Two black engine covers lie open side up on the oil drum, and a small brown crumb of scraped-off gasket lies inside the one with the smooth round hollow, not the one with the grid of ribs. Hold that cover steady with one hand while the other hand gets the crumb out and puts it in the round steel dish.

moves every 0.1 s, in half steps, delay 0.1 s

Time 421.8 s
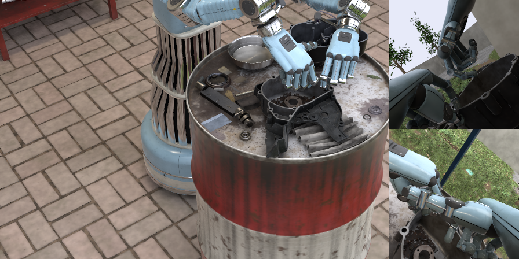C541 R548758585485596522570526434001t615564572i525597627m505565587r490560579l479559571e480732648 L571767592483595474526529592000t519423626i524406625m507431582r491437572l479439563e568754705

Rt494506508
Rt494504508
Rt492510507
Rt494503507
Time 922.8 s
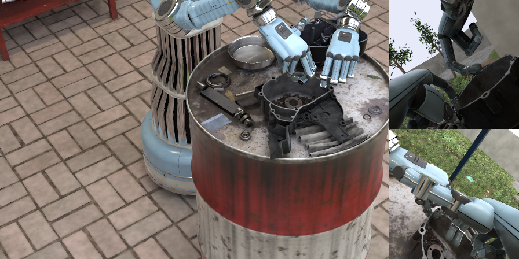C541 R547754594486597520569524432048t623538540i525603627m507603627r491558563l479558556e472737644 L572767592483595474526529592000t519423626i524406625m507431582r491437572l479439563e568754705

R495494510504522507500
R497492508504522507500
R495494507503520506500
R497496506501514504500
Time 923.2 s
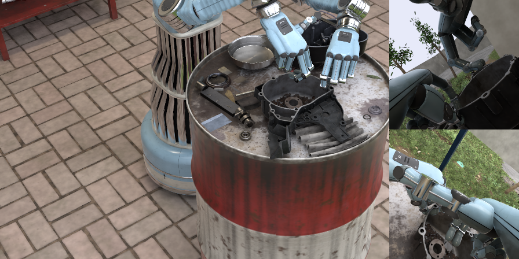C541 R546753596485596525557529423048t623538540i525603627m507603627r491558563l479558556e474735646 L572767592483595474526529592000t519423626i524406625m507431582r491437572l479439563e568754705

R498496504500508503500
hold
hold
Rt496495517i496503501m499477482r500505508l501503507
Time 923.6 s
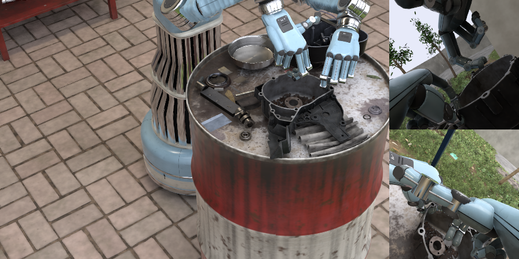C541 R546753596485596526552530420048t623538540i525603627m507603627r491558563l479558556e475734646 L572767592483595474526529592000t519423626i524406625m507431582r491437572l479439563e568754705

Rt480490548i492500500m500466455
Rt454490569i492504500
Rt426496566i495500500
Rt411506541i499498500
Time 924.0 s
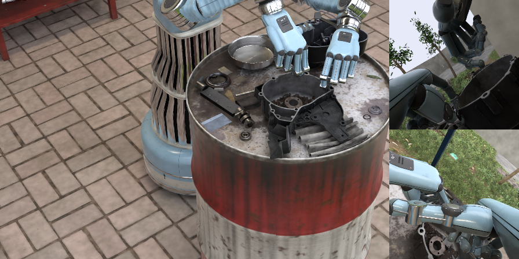C541 R546753596485596526552530420044t594528599i517605627m507570585r491563571l480561563e475734646 L572767592483595474526529592000t519423626i524406625m507431582r491437572l479439563e568754705

Ri500497500
Rt466508503
Rt490511499
Rt498512499
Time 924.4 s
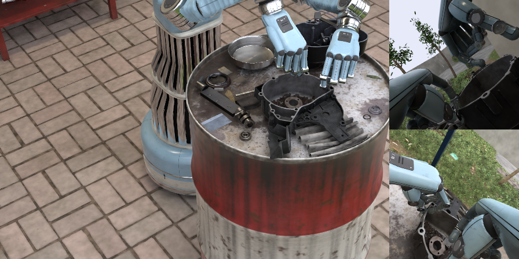C541 R546753596485596526552530420036t517534628i517604628m507569582r491563571l480561563e475734646 L572767592483595474526529592000t519423626i524406625m507431582r491437572l479439563e568754705

hold
Rt500512501
Rt500512500
Rt500512500
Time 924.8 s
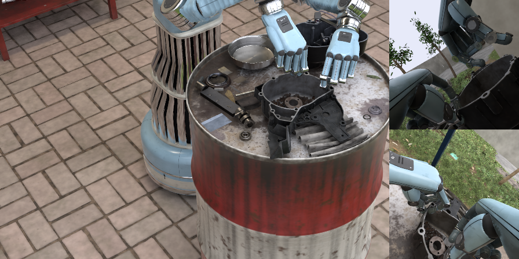C541 R546753596485596526552530420020t516550628i517604628m507569582r491563571l480561563e475734646 L572767592483595474526529592000t519423626i524406625m507431582r491437572l479439563e568754705

Rt500511499
Rt500511499
Rt499511499
Rt499511501
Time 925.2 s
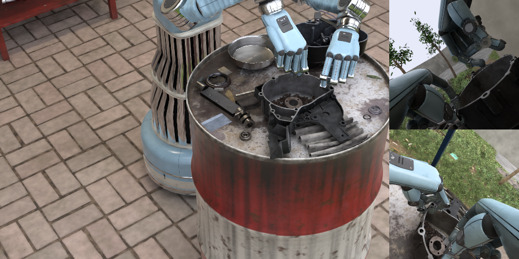C541 R546753596485596526552530420010t517561627i517604628m507570582r491563571l480561563e475734646 L572767592483595474526529592000t519423626i524406625m507431582r491437572l479439563e568754705

Rt499511499m500499500
Rt499508499
Rt499505498
hold
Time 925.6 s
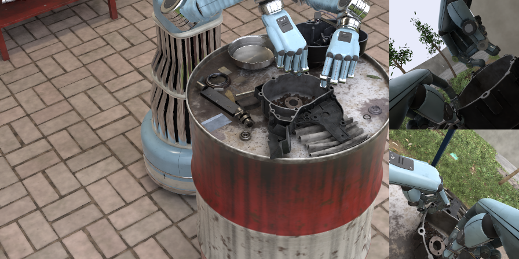C541 R546753596485596526552530420000t518571627i517604628m507569582r491563571l480561563e475734646 L572767592483595474526529592000t519423626i524406625m507431582r491437572l479439563e568754705

hold
hold
Rt498501499
Rt498499500
